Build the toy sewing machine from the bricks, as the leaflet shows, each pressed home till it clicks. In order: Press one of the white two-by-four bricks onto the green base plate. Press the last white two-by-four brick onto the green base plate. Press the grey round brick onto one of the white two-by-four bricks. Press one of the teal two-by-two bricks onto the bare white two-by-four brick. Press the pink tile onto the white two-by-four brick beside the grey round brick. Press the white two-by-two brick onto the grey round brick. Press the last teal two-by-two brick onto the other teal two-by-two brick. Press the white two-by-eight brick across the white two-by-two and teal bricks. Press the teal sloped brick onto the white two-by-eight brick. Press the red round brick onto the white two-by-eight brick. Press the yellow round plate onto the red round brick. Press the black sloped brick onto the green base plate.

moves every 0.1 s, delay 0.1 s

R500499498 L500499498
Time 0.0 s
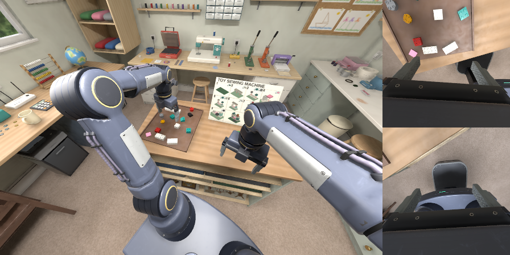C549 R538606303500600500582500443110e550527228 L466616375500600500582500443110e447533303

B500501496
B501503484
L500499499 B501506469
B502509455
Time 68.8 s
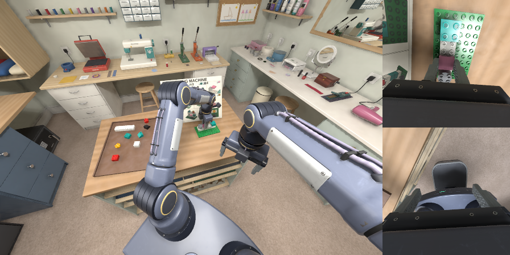C549 R538606303500600500582500443110e550527228 L519661398500600500531500405031e482560343

L501500501500497500500
L501502501500498500500
L500505500500501500500
L500507499
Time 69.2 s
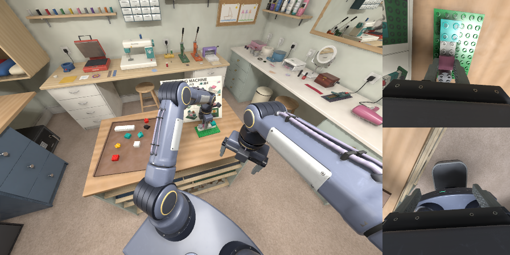C549 R538606303500600500582500443110e550527228 L520661398500600499532499405031e482561343

L500510498
hold
hold
L499504498
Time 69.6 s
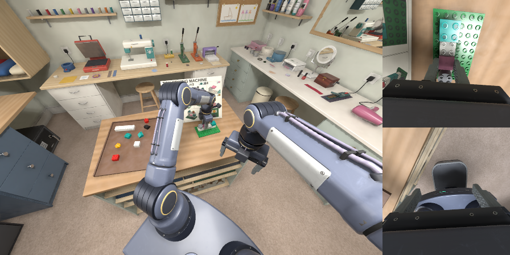C549 R538606303500600500582500443110e550527228 L520662398500600500531500405030e483561344

L499500498500500500515
L499499498
hold
hold
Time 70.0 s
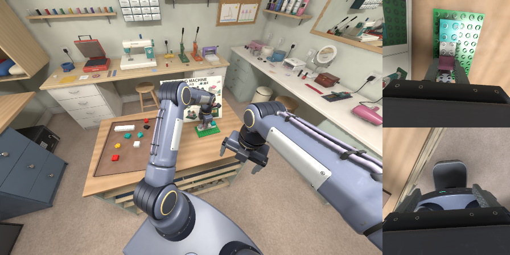C549 R538606303500600500582500443110e550527228 L519662398500600500531500405030e482561343

hold
hold
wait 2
L501489499
L499479498
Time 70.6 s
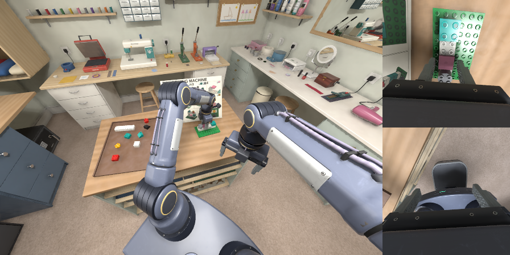C549 R538606303500600500582500443110e550527228 L519661398500600500531500405045e482561343

L489472494500501500500
L476472490
L461480486500502500500
L452491483500503500500
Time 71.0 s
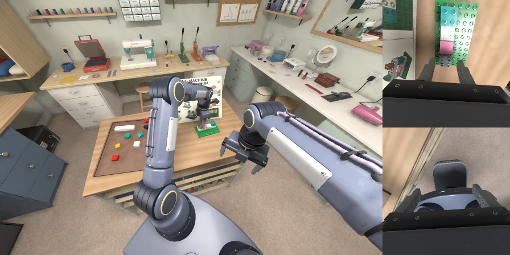C549 R538606303500600500582500443110e550527228 L512650395500600500530500404045e477554338

L449498482500504500500
L449500482500504500500
L450501482500504500500
L450501482500504501500
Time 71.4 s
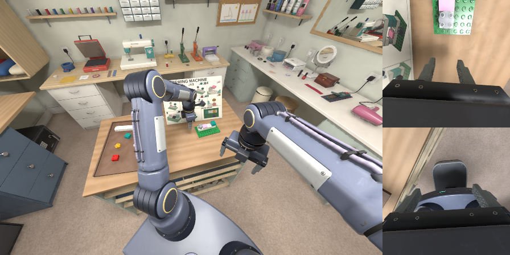C549 R538606303500600500582500443110e550527228 L490650388500600500524500403045e464546331

L451500482500504501500
L452500482500504500500
L451500483500504500500
L448500483500504500500
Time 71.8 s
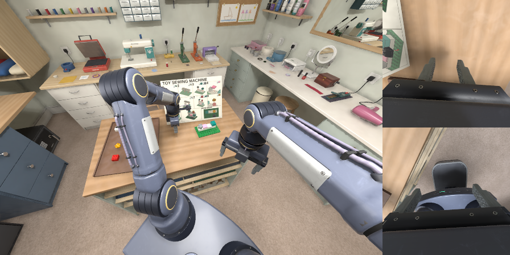C549 R538606303500600500582500443110e550527228 L469650381500600500518500402045e453542323

L448499482500504500500
L448498481500505501500
L449499482500504501500
L451501482500504500500
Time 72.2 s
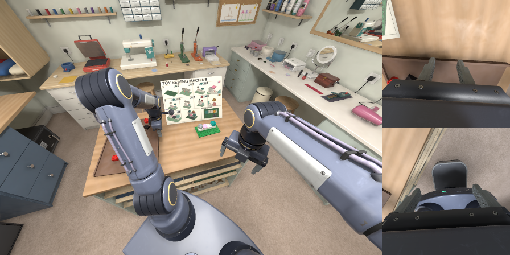C549 R538606303500600500582500443110e550527228 L447650374500600500511500401045e446539316

L449500481500504500500
L449499479500504500500
L452501480500503501500
L458503483500503501500
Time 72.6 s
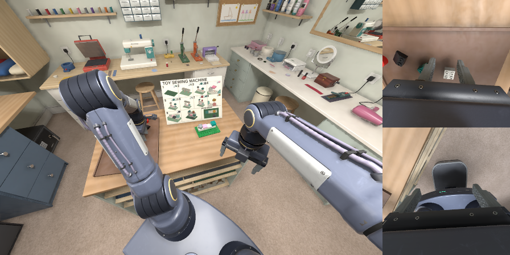C549 R539606303500600500582500443110e550527228 L425651366500600500506500400045e441538311

L469505489
L480507492500501500500
L488508495
L495506498
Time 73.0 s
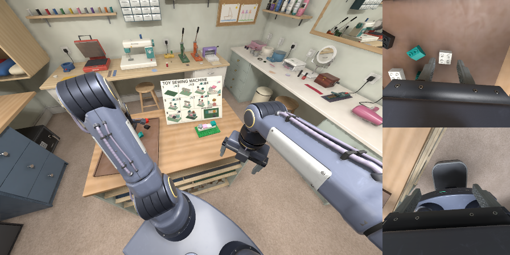C549 R539606303500600500582500443110e550527228 L413654361500600500503500400045e438540311

L499503499
hold
hold
hold
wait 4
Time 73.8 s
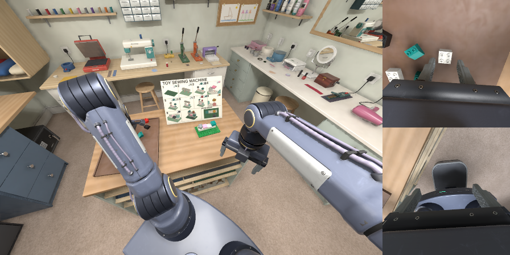C549 R539606303500600500582500443110e550527228 L412655361500600500503500400045e438540313

L501506500500501500500
L501512501500502500500
L501516501
L500515500
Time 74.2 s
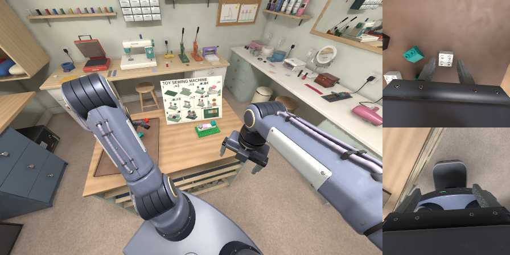C549 R539606303500600500582500443110e550527228 L412659362500600500501500400045e437542315

L500512499
L500508499
hold
hold
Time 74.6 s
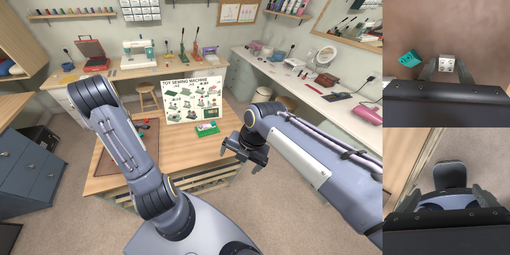C549 R539606303500600500582500443110e550527228 L412664362500600500501500400045e436545318

L500499498500500500460
L500499498500500500460
L500499499500500500460
hold
L500499499500500500460
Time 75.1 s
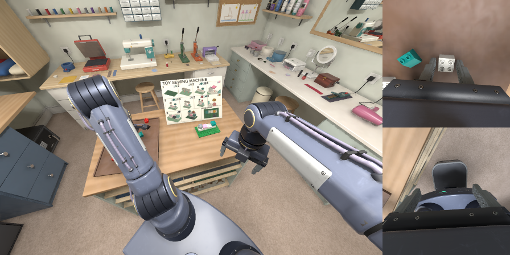C549 R539606303500600500582500443110e550527228 L412664362500600500501500400036e436545318

L500499499500500500469
hold
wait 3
L500490498
L500481498
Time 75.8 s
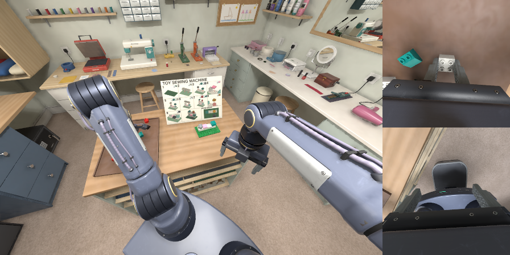C549 R539606303500600500582500443110e550527228 L412664362500600500501500400030e435545318

L500473498
L501470498
L501480498
hold
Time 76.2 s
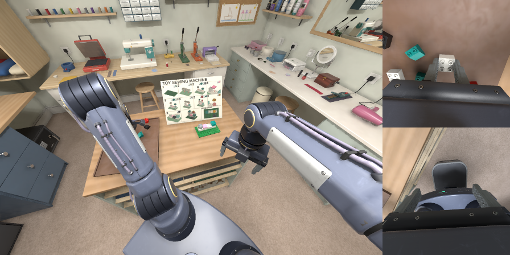C549 R539606303500600500582500443110e550527228 L412654362500600500501500400030e438540312

L500499499
hold
L502499499
L510498502
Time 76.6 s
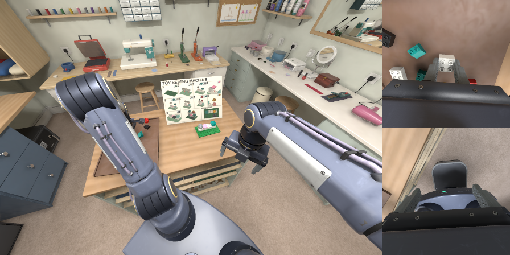C549 R539606303500600500582500443110e550527228 L412652362500600500501500400030e438540311

L521498506500499500500
L535498512500497500500
L547497517500496500500
L552497518500496500500
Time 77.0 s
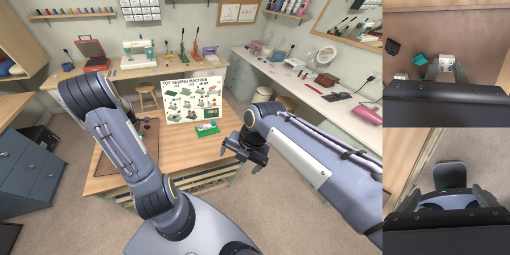C549 R539606303500600500582500443110e550527228 L420652365500600500504500400030e440539312

L552497517500496500500
L552496517500495500500
L552496517501495500500
L553496516501495500500
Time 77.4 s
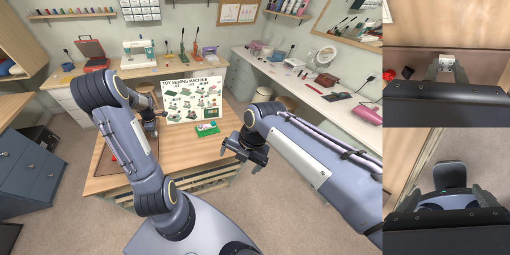C549 R539606303500600500582500443110e550527228 L443651373500600499510499401030e445539315

L554494516500495499500
L556494516500495499500
L554495516500495500500
L552496516500495500500
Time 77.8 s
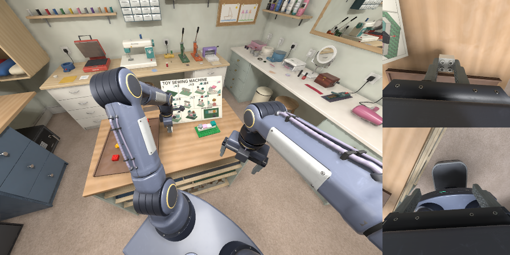C549 R538606303500600500582500443110e550527228 L466649381500600499518499402030e451541321

L551497516501495500500
L552498516501495500500
L550498516500495499500
L548499515500496499500
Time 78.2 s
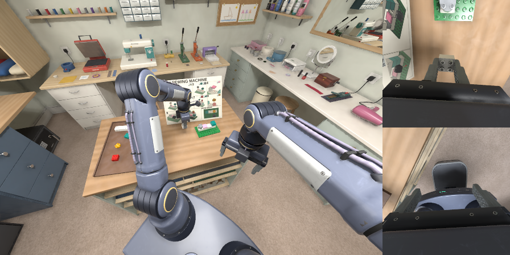C549 R538606303500600500582500443110e550527228 L488648388499600500525500403030e461545329

L544500514501497500500
L534502510501498500500
L525504507500498500500
L515505504
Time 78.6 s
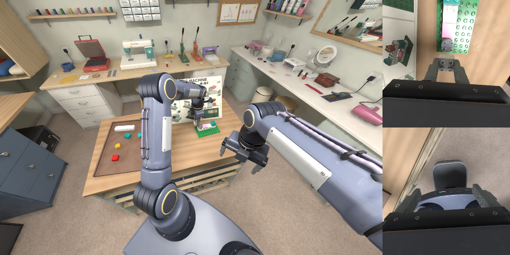C549 R538606303500600500582500443110e550527228 L507648394500600500530500405030e472551336

L510505502
L506504500
L503504499
L501503499
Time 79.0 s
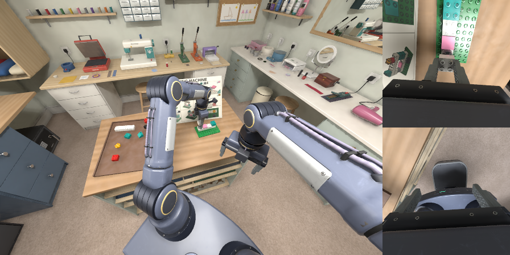C549 R538606303500600500582500443110e550527228 L512651396500600499531500405030e476553338

L501502499
hold
hold
L500499499
